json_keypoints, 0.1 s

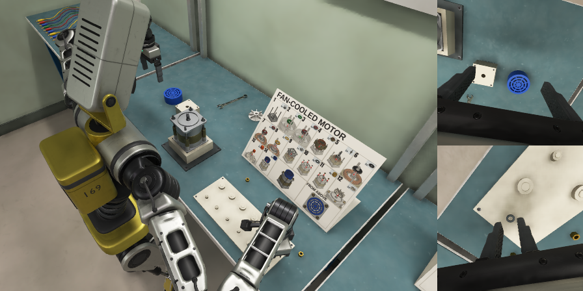R 261 -445 41, 0 0 -100, 53 85 0, 25. L 352 334 226, 0 -1 -100, 0 100 -1, 110. Base. Camera -79 -614 863, 43 53 -73, 77 -64 0
{"right": {"points": [260.8, -445.5, 160.9, 248.8, -464.3, 40.9, 272.4, -426.3, 40.9]}, "left": {"points": [351.6, 334.3, 346.1, 351.9, 398.6, 225.8, 351.8, 268.6, 226.5]}, "base": [0.0, 0.0, 0.000]}

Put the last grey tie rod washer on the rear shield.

{"right": {"points": [260.7, -445.0, 156.9, 248.5, -463.9, 37.0, 272.2, -426.0, 36.9]}, "left": {"points": [351.5, 334.4, 345.9, 351.8, 398.8, 225.5, 351.7, 268.8, 226.2]}, "base": [-0.1, 0.0, 0.000]}
